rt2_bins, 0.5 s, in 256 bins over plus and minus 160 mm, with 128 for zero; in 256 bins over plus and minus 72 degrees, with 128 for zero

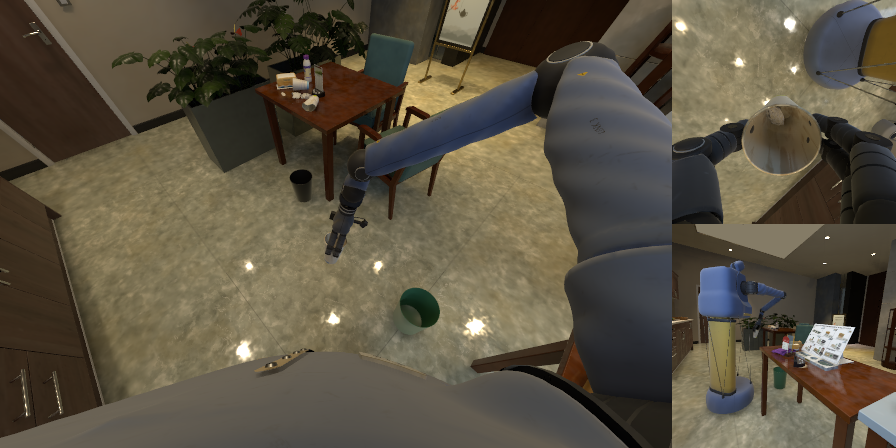R 594 42 828, -18 22 -96, -97 14 21, 71, tips 0 -52 177, 15 42 178, -15 43 178. Base. Camera 132 2 1586, 59 5 -80, 8 -100 0

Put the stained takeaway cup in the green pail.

0 130 48 71 133 132 122 138 128 128 128 128 128 128 128 128 128 128 128 128
